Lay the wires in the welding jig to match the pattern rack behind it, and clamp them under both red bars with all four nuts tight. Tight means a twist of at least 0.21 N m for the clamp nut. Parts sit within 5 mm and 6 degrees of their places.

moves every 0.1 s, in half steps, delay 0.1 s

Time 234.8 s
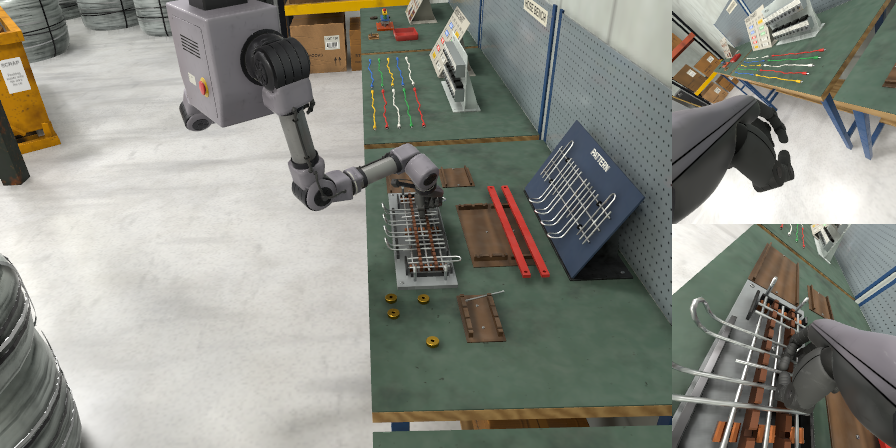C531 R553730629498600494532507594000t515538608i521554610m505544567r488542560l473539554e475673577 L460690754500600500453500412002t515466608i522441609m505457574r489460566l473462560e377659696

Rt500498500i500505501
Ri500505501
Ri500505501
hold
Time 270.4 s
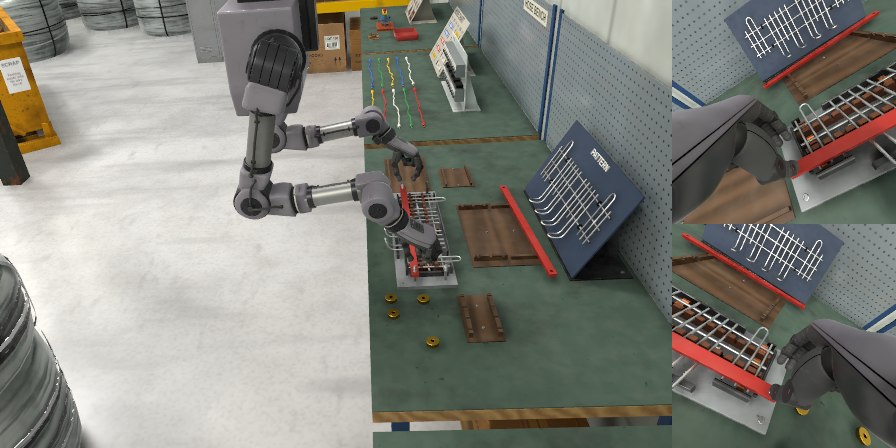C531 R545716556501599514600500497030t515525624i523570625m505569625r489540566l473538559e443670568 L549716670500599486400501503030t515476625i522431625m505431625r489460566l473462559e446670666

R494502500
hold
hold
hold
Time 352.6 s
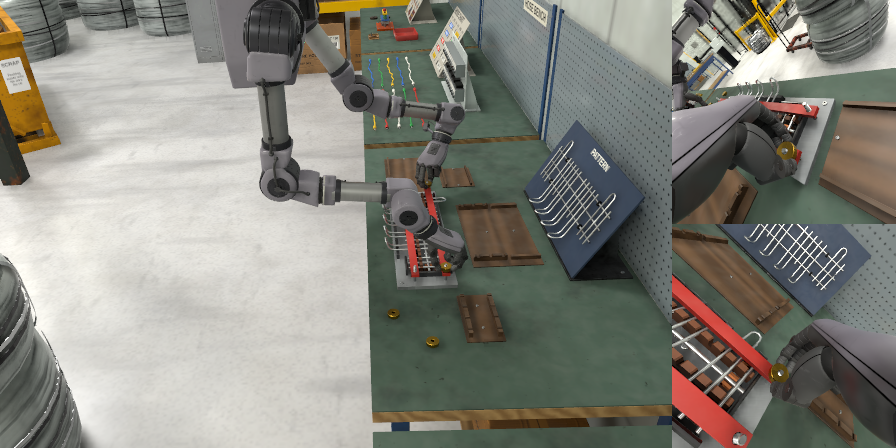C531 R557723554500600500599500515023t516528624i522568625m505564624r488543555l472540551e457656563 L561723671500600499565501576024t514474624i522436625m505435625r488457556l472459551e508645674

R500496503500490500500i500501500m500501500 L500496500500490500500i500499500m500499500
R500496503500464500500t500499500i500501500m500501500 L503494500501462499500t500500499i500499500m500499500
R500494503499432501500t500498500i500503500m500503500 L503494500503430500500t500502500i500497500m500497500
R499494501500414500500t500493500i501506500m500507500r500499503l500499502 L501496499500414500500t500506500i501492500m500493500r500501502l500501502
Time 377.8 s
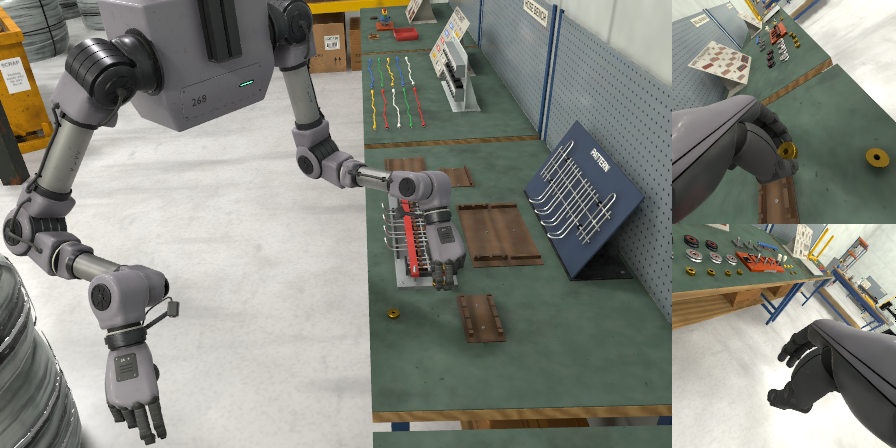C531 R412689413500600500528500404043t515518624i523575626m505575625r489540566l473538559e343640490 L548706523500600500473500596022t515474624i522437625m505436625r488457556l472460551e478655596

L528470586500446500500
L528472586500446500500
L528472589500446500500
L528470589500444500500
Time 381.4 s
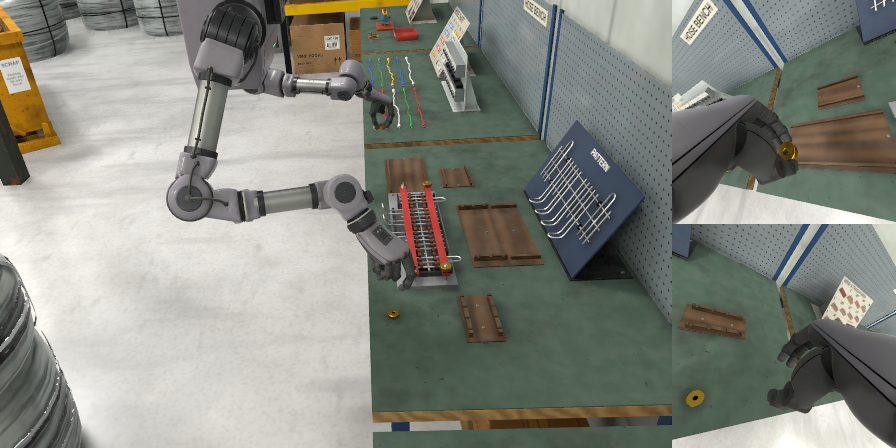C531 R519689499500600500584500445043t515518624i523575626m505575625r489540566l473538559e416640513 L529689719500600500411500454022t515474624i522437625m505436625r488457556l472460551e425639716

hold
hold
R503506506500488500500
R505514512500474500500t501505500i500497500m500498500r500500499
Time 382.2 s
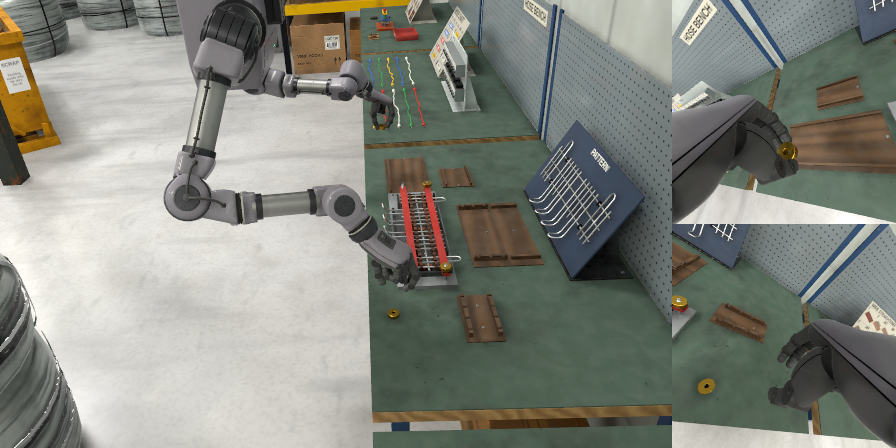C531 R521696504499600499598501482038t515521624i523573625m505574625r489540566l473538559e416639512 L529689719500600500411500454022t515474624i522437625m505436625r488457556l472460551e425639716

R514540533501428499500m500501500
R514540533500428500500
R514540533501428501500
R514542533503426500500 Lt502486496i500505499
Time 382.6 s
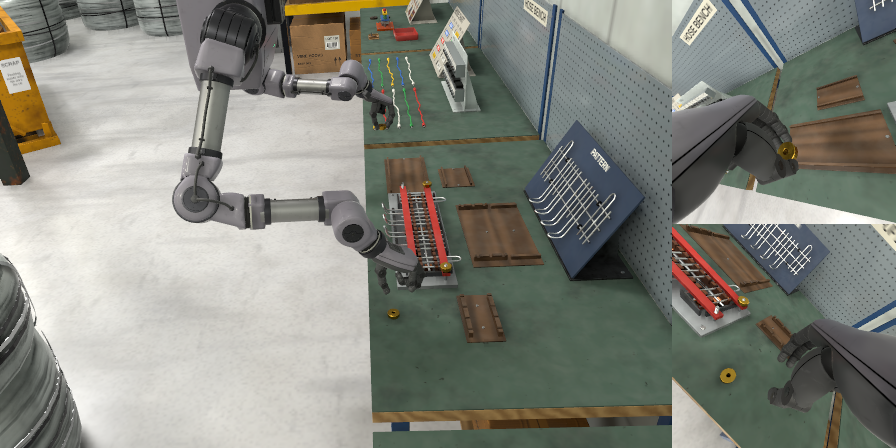C531 R523705512500600499594501534040t515520624i523574626m505575625r489540566l473538559e423640511 L529689719500600500411500454022t515474624i522437625m505436625r488457556l472460551e425639716

R514540533503426500500
R514540533501428501500
R514538530501436501500
R510536526503446500500
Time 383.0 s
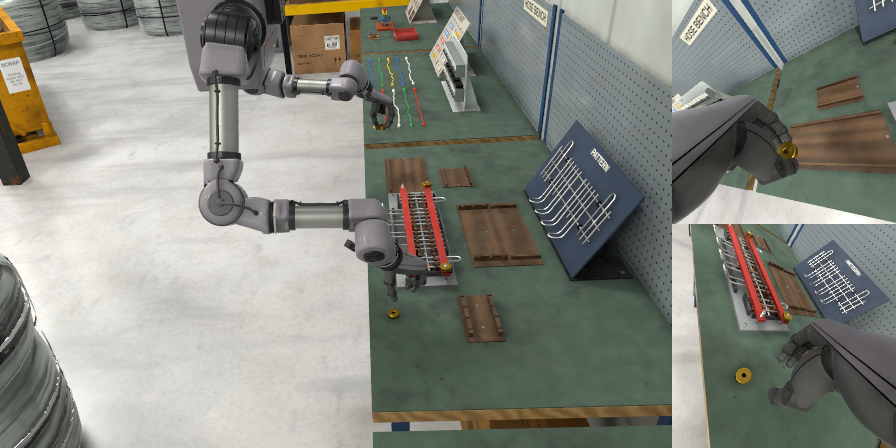C531 R526714518500600499565501576040t515520624i523574626m505575625r489540566l473538559e437645515 L529689719500600500411500454022t516473624i522436625m505436625r488457556l472460551e425639716

R506538516501468499500
R503538506500488500500
R499524501
R500506500
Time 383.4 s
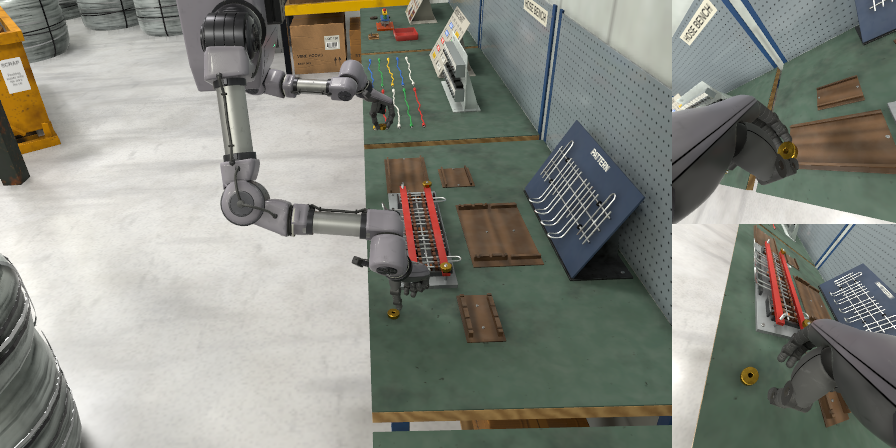C531 R527721520500600500553500585040t515520624i523574626m505575625r489540566l473538559e443647519 L529689719500600500411500454022t516473624i522436625m505436625r488457556l472460551e425639716

R500500500500500500500
hold
R499502501
R487514507
R474528513
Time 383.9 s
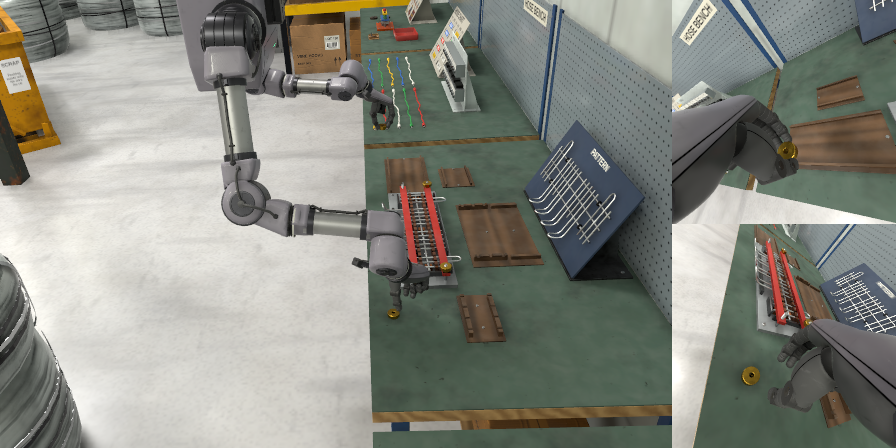C531 R526722521500600500553500585040t515520624i523574626m505575625r489540566l473538559e443647519 L529689719500600500411500454022t516473624i522436625m505436625r488457556l472460551e425639716

R467540517
R471542516 Lt500487496
R483536511
R494526503
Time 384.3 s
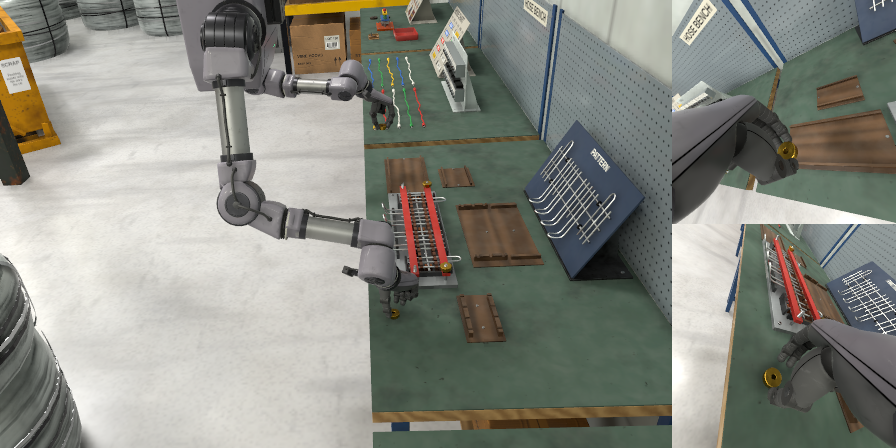C531 R520730524500600500553500585040t515520624i523574626m505575625r489540566l473538559e440649523 L529689719500600500411500454022t515473624i522436625m505436625r488457556l472460551e425639716

R501518499
R501512501
hold
R500502500
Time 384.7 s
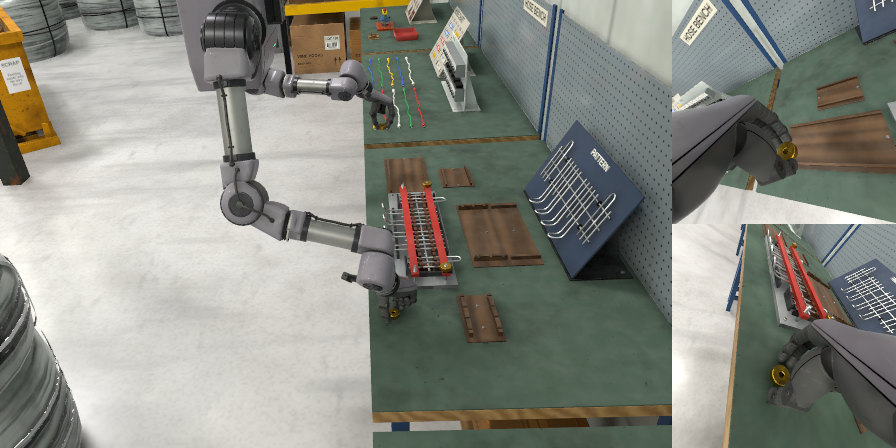C531 R520733524500600500553500585040t515520624i523574626m505575625r489540566l473538559e441650524 L529689719500600500411500454022t515473624i522436625m505436625r488457556l472460551e425639716

Rt500501500i500498500m500498500
Rt500505500i499495500m500495500
Ri499495500m500495500
Rt500504500i499494500m500495500
Rt500504500i499494500m500495500
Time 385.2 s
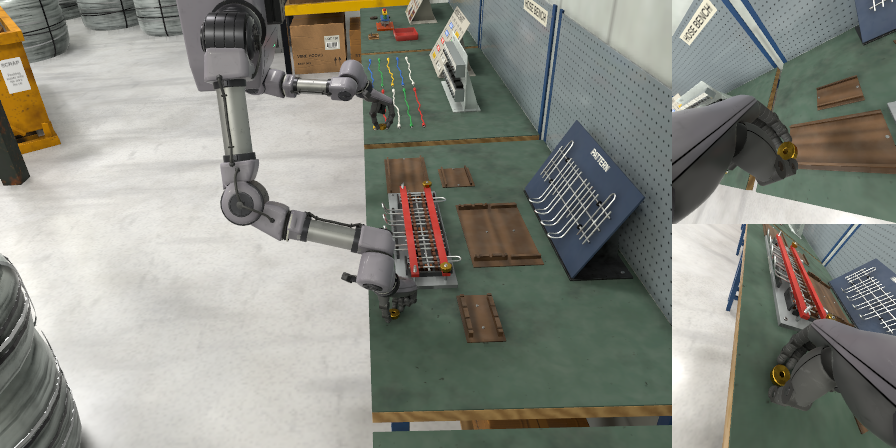C531 R520733524500600500553500585031t515524624i523570626m505570625r489540566l473538559e441650524 L529689719500600500411500454022t515473624i522436625m505436625r488457556l472460551e425639716

Ri499494500m500495500
Rt500504500i499494500m500495500
Rt500499500i500499500m500495500
Rt500505499i500497499m500498499r500500499
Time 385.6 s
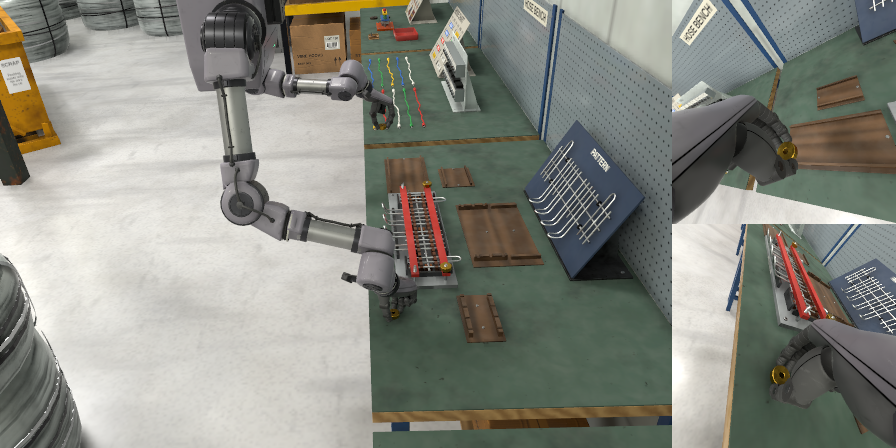C531 R520733524500600500553500585025t515525625i522565626m505565626r489540566l473538559e441650524 L529689719500600500411500454022t515473624i522436625m505436625r488457556l472460551e425639716

Rt501511497i500495498m500497498r500500497l500500498
Rt501515497i499494498m500497498
Rt501513497m500496498r500500497l500500497
Rt501513497i499493498m500494498r500500497
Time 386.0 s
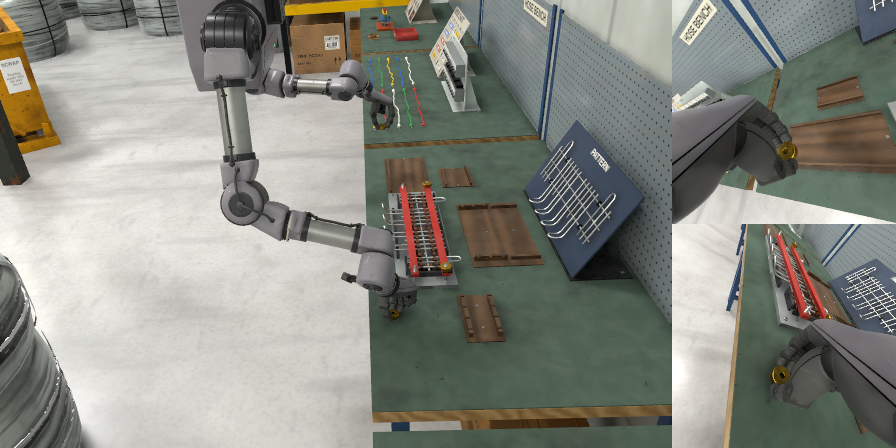C531 R520733524500600500553500585023t515527624i522565625m505565625r489540564l473538558e441650524 L529689719500600500411500454022t515473624i522436625m505436625r488457556l472460551e425639716

Ri499492498r500500497l500500498
Rt502513497r500500497l500500498
hold
Rr500501497l500501498
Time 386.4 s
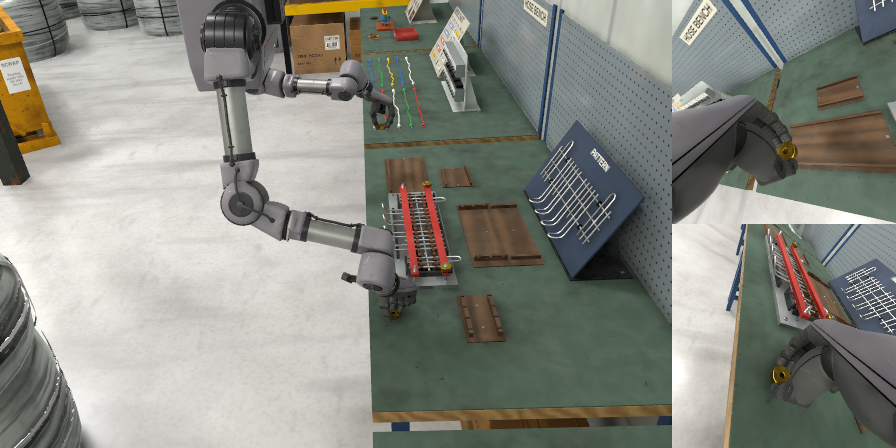C531 R520733524500600500553500585023t515527624i522564626m505565625r489540560l473538555e441650524 L529689719500600500411500454022t515473624i522436625m505436625r488457556l472460551e425639716

hold
R500500497r500501497l500501498
Rt502514497r500501498l500501498
hold
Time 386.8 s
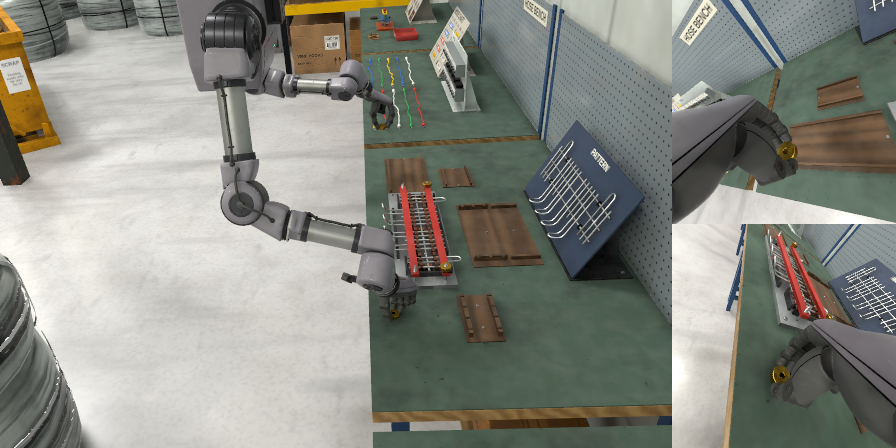C531 R520733523500600500553500585023t515527624i522564626m505565625r488541557l473539552e442649524 L529689719500600500411500454022t515473624i522436625m505436625r488457556l472460551e425639716

Rt502514496i499492498r500501499
hold
R500488500 L500502494
R501470501 L503508486500504500500
R500450500500498500500 L507514472500506500500
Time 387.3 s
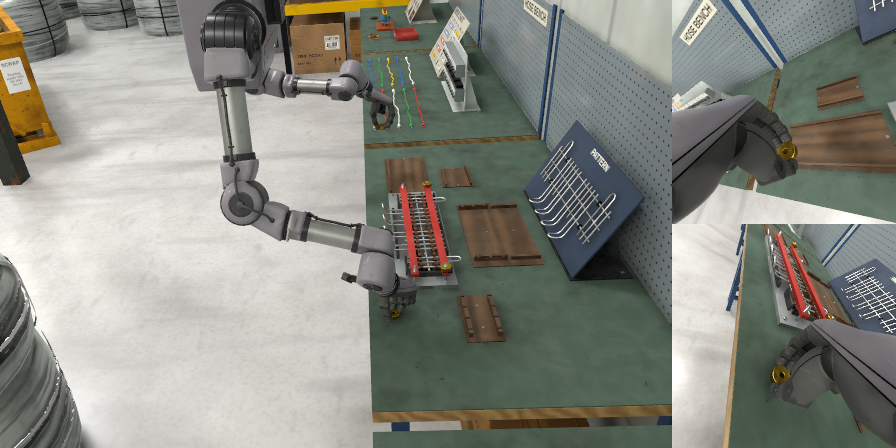C531 R520731524500600500553500585023t515527624i522565626m505565625r488542556l472539552e440649523 L529690718500600500411500455022t515473624i522436625m505436625r488457556l472460551e426641714

R501432501 L510518464500508500500
R508428506500488500500 L512522454500510500500
R521440519500472500500 L513526447500512500500
R537462531500456500500 L516530441500514500500
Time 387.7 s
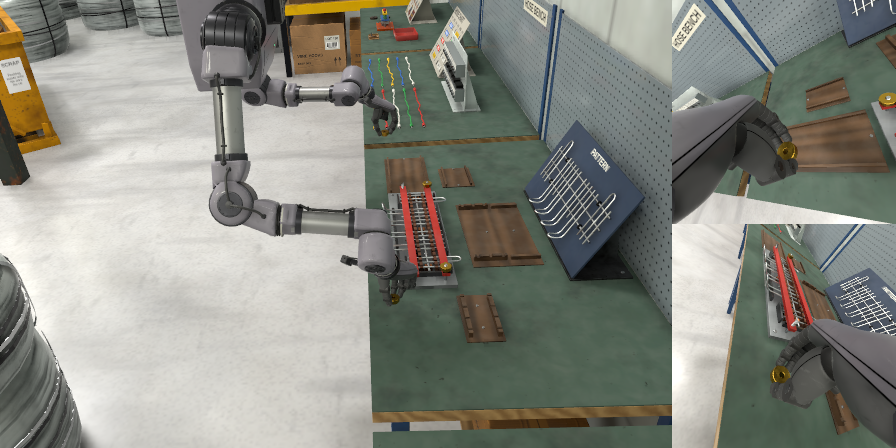C531 R521718525500600500547500588023t515527624i522565626m505565625r488542556l472539552e438647519 L532694710500600500408500461022t515473624i522436625m505436625r488457556l472460551e428648700

R545484543501440501500 L517532436500516500500
R548496551501428501500 L517536430499516499500
R545498551500426500500 L520534430499516499500
R539498554500426500500 L517538430500516500500
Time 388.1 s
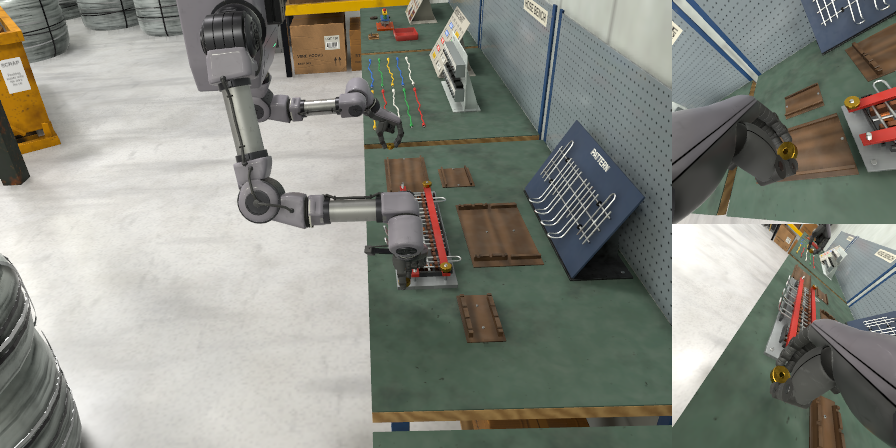C531 R530714534501600500504500600023t515527624i522565626m505565625r488542556l472539552e460650531 L535702696500600500404500472022t515473624i522436625m505436625r488457556l472460551e431654682

R532498555500426503500 L517536430500516500500
R525500556500424503500 L515536431500516500500
R519500556499426501500 L517532436499514499500
R514498553499430501500 L513528444499512499500
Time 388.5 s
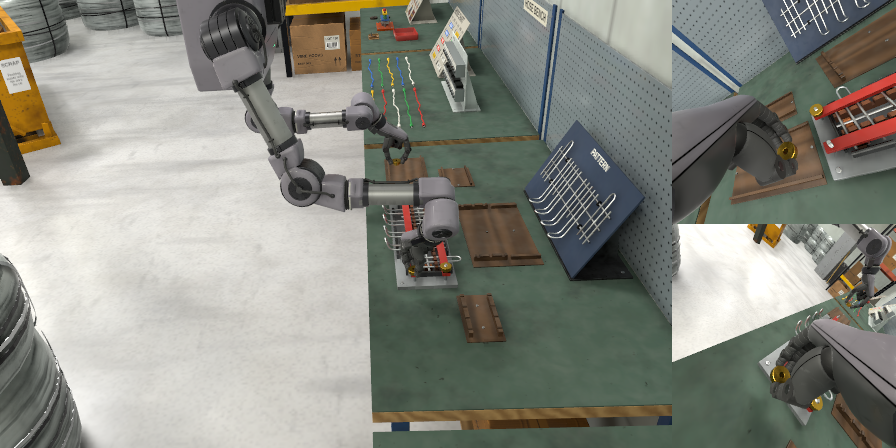C531 R536714545500600500452500588023t515527624i522565626m505565625r488542556l472539552e478647547 L539709681500600501401500483022t515473624i522436625m505436625r488457556l472460551e435656667

R508498550499436501500 L512524451500512500500
R506504538500450500500 L508522465500510500500
R502512526500466500500 L505522479
R499512514499482501500 L500518489
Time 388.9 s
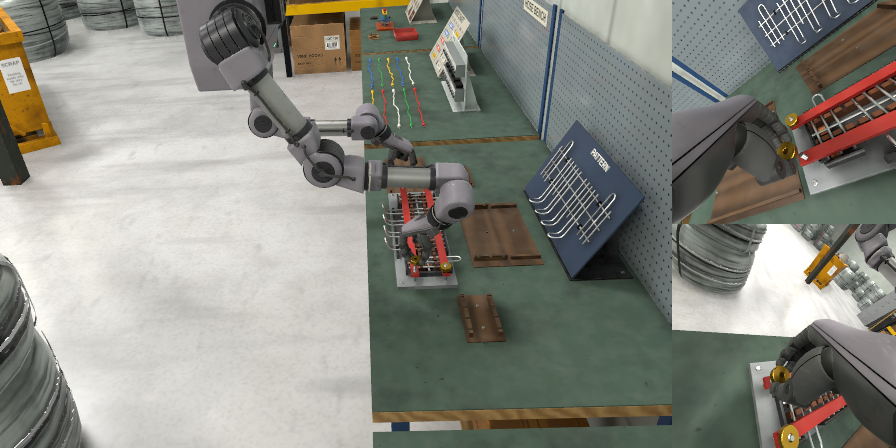C531 R538715554500600501421500561023t515527624i522565626m505565625r488542556l472539552e486644558 L541715672500600500400500491022t515473624i522436625m505436625r488457556l472460551e438656661

R500506506499492501500
R501502501500498500500
hold
hold
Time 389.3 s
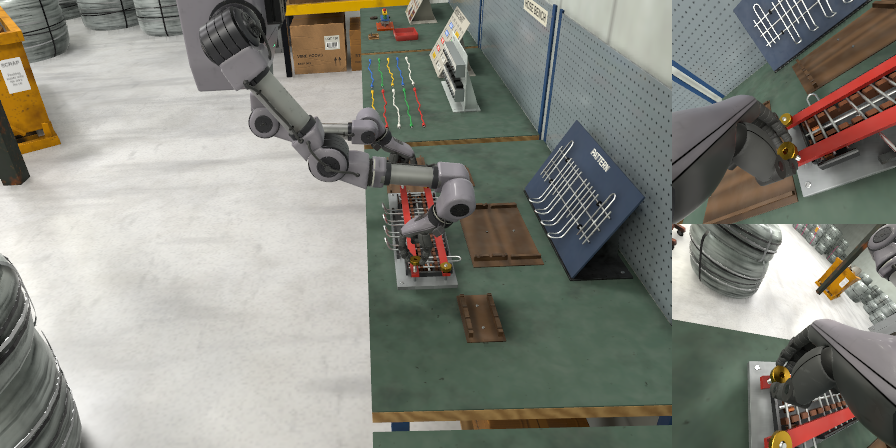C531 R538716555500600500418500557023t515527624i522565626m505565625r488542556l472539552e487643559 L541716671500600500400500491022t515473624i522436625m505436625r488457556l472460551e438655660

hold
Lt502487497i499506498m500508497
L501500499
hold
hold
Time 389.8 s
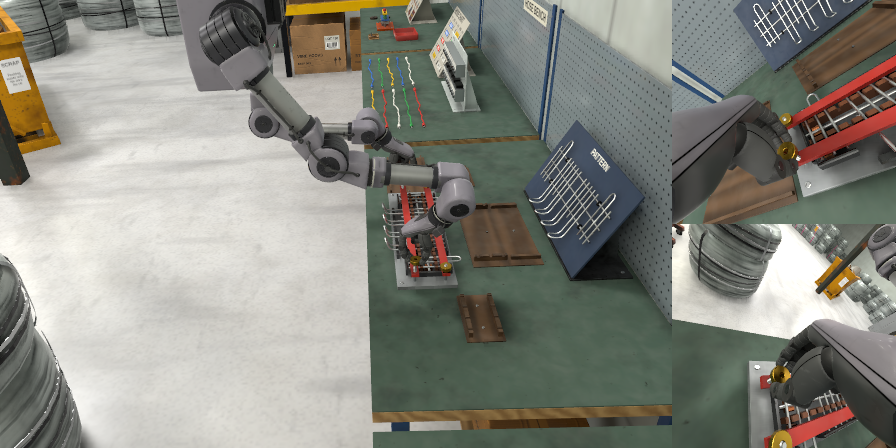C531 R538716555500600500418500557023t515527624i522565626m505565625r488542556l472539552e487643559 L542716671500600500400500491022t516474624i522436625m505436625r488457556l472460551e438655660

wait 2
R499504501 L501504501
R499508501 L500508503
R499510501 L500512503
R499510501 L499512501
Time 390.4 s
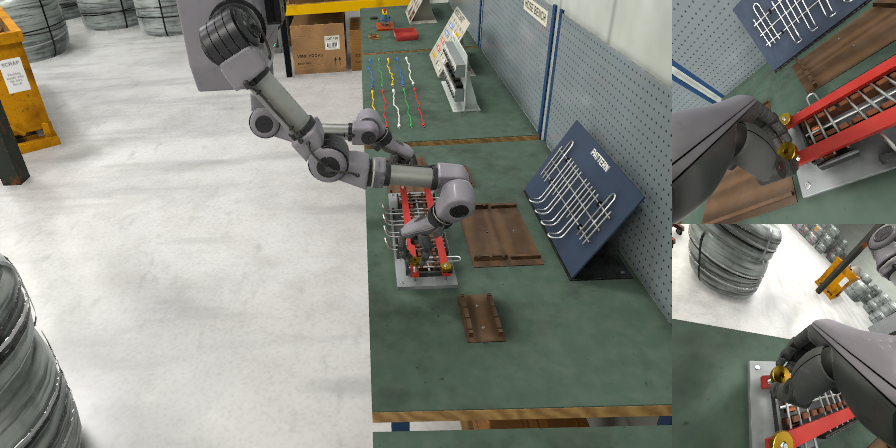C531 R537717555500600500418500557023t515527624i522565626m505565625r488542556l472539552e488643559 L542717671500600500400500491022t516474624i522436625m505436625r488457556l472460551e438656661

R499512501 L499512501
R500512500 L499510501
R500512500 L500512500
R500510500 L500512500
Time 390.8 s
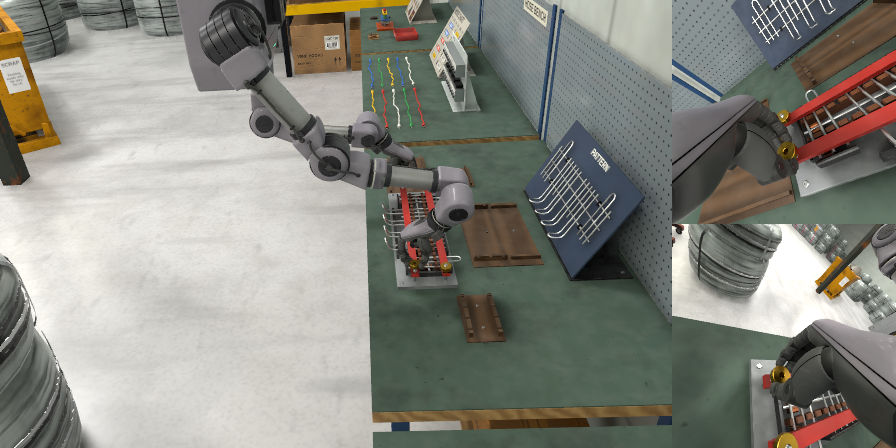C531 R537720555500600500418500557023t515527624i522565626m505565625r488542556l472539552e489642559 L542720671500600500400500491022t516474624i522436625m505436625r488457556l472460551e439656661

R500510500 L500510500
hold
L499502501
L499500501
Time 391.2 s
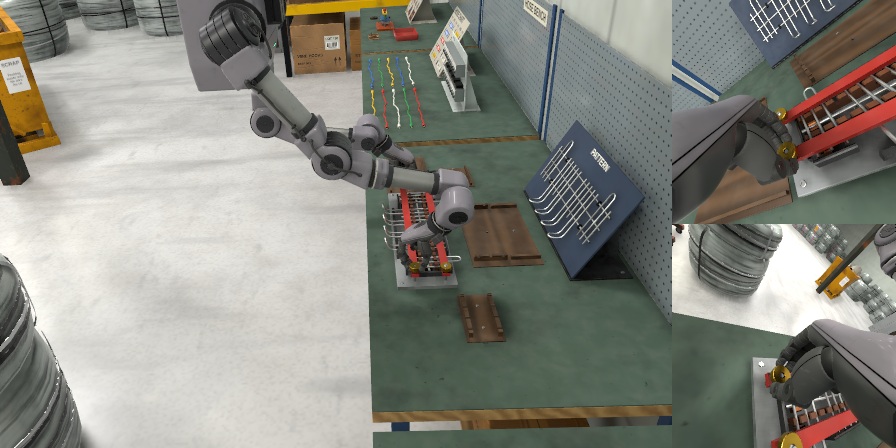C531 R537721555500600500418500557023t515527624i522564626m505565625r488542556l472539552e489642559 L542722671500600500400500491022t516473624i522436625m505436625r488457556l472460551e439656661

hold
R499502501500504500500t500514497m500493498r500501500l500501499 L500500500500506500500
R500500500500522500500 L500500500500524500500t500487497
R500500500500546500500 L499498501500546500500
R501500501500574500500 L499498501500572500500
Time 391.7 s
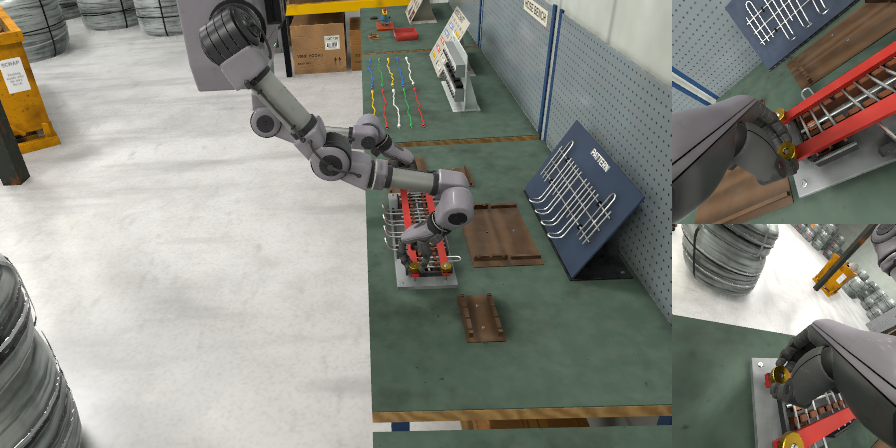C531 R537721555500600500425500566023t514527624i522564626m505565626r488543556l472540551e486644557 L542722671500600500400500503022t516473624i522436625m505436625r488457556l472460551e439656665

R501502501500594500500 L500500500499592501500
R501502501501604499500t503514496m500493497 L500500500499604501500
R501500501500604497500 L500500500499604501500
R501500499501604499500 L500498500499604501500
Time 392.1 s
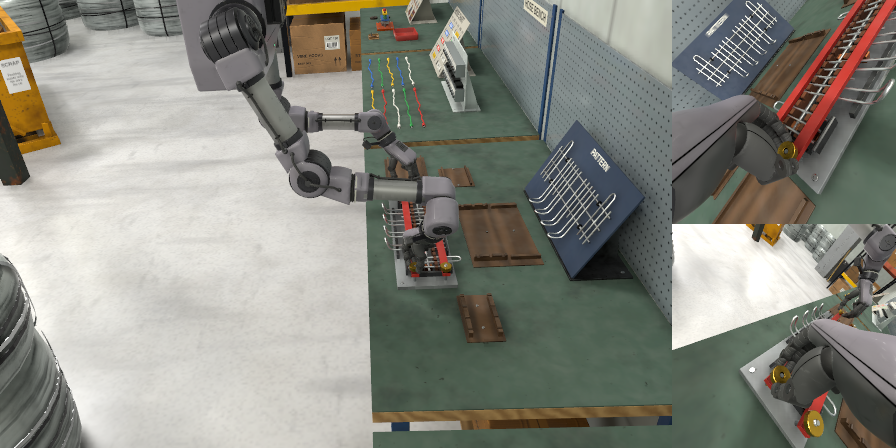C531 R537721555499600499482500598023t514527624i522564626m505565625r488543556l472540551e468651549 L541722671500600501423500564022t516473624i522436625m505436625r488457556l472460551e448655681

R501502499501606499500 L500498500499606501500
R501500499500602497500 L501500499499604501500
R501500499500606497500 L503500500499606501500
R501502499500604497500 L501498499499604501500
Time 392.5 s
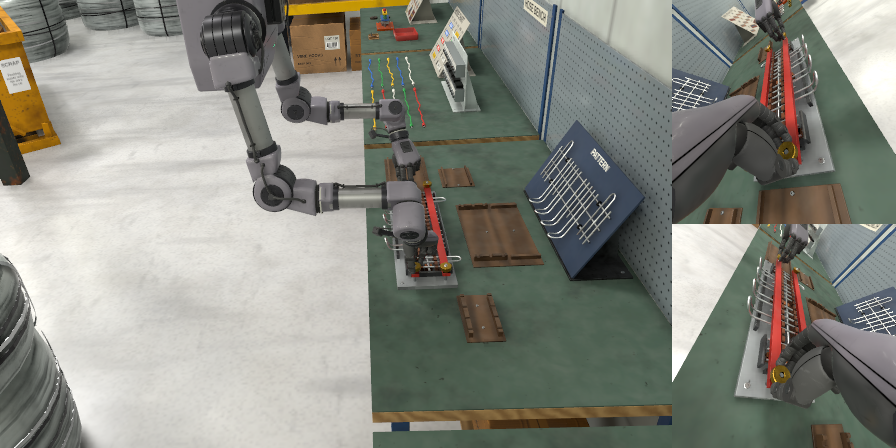C531 R537721555499600500556500583023t514527624i522564626m505565625r488543556l472540551e448656551 L541722671500600501490499599022t516474624i522436625m505436625r488457556l472460551e468652684

R500500497499604499500 L501498499500604500500t499486496
R500500497499604499500 L501500499501604501500
R500500497499592499500t502509498i500494498m500495498 L501498499501592501500t499490498i500504499m500505498
R500500497499554499500t500503500i500498500m500499500 L502496496500554503500t500498500i500501500m500502500
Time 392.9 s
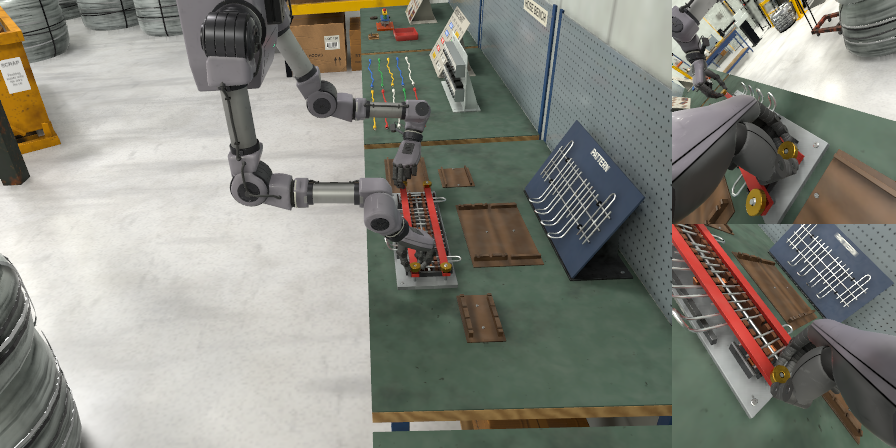C531 R538721555500600501598500522023t514527624i522565626m505565625r488543556l472540551e437656566 L541722671501600500560500580022t516473624i522436625m505436625r488457556l472460551e487646674

R500498497497506500500t500499500i500501500m500501500 L502496496501508501500t501501500i500499500m500500499
R500494497497456500500 L503494497501458501500m500499500
R499492496497422500500t500499500m500501500 L501494501500422500500t500501500i500499500
R500494497500408500500i500500499 L500494503500408500500m500498501
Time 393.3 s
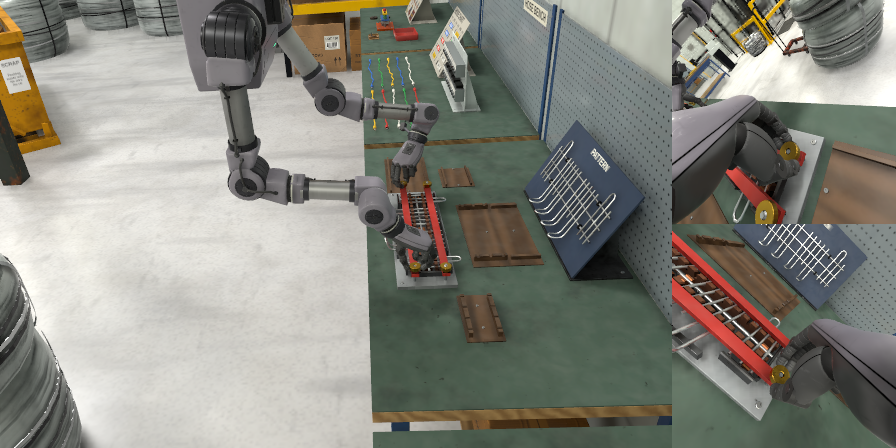C531 R538721555500600500596500528026t515526624i522567626m505567625r488543556l472540551e439656561 L542721671500600500555500583026t516476624i522434625m505436625r488457556l472460551e482648678

R500496500501406501500t500497500i500502500m500503500 L499496501500406500500t500503500i500497500m500496500
R501496499501404501500t500495500i501506499m500506500r500498503l500499503 L499498501500404500500t500504500i500495500m500493500r500501503l500501503
R500498500503404500500t500496500i501506499r500499505l500499504 L497500500499406499500t499503500i501495500r500501505l501502505
R500500500503404500500i500503499m500503500r500499505l500499504 L497502500499404499500t499501500r500501506l501502506
